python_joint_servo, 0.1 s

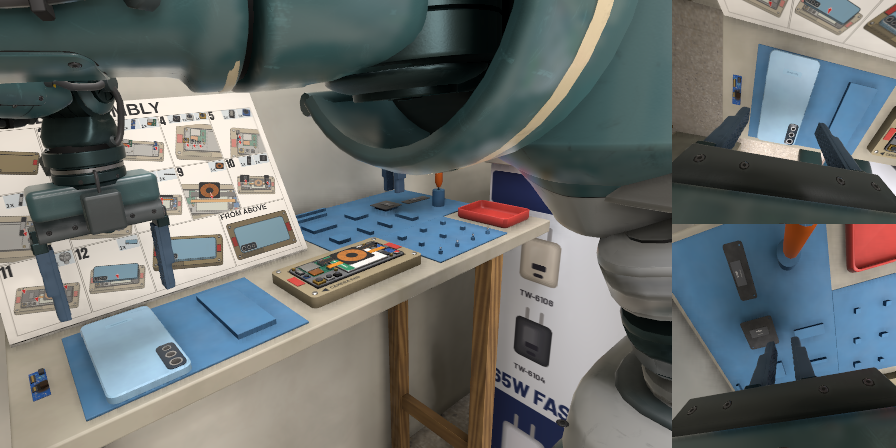R joints 79 40 -82 86 -98 91 -44, 519 -217 59, -2 0 -100, -100 2 2, 21. L joints 86 79 -92 122 -94 86 43, 362 341 74, 0 0 -100, 1 -100 0, 92. Torso joints 379. Base. Camera -116 395 271, 77 -56 -31, -60 -80 -6
right.servo_j([1.380, 0.704, -1.425, 1.495, -1.702, 1.590, -0.769])
right.gripper.move(0.021)
left.servo_j([1.505, 1.377, -1.600, 2.125, -1.635, 1.499, 0.758])
left.gripper.move(0.092)
torso.move(0.379)
base.move(0.000, 0.000, 0.000)

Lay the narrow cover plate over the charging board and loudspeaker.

right.servo_j([1.381, 0.714, -1.423, 1.432, -1.704, 1.583, -0.812])
